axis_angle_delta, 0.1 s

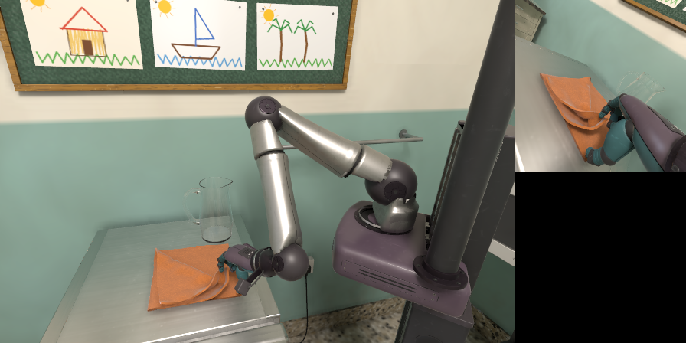R 388 232 47, 37 -9 -92, 90 -20 38, 41, tips 15 5 123, 15 79 126, 6 44 74, -10 40 66, -22 40 59. Camera 35 695 576, 47 -81 -36, -86 -51 1

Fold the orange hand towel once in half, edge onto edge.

position: 2.6 2.2 2.4; rotation: 0.10 0.57 0.81 9.2; gripper: 1.8; thumb: 0.1 2.1 0.0; index: 0.1 -1.4 -0.2; middle: 0.0 0.0 -0.3; ring: 0.0 0.1 -0.2; little: 0.1 0.0 -0.3
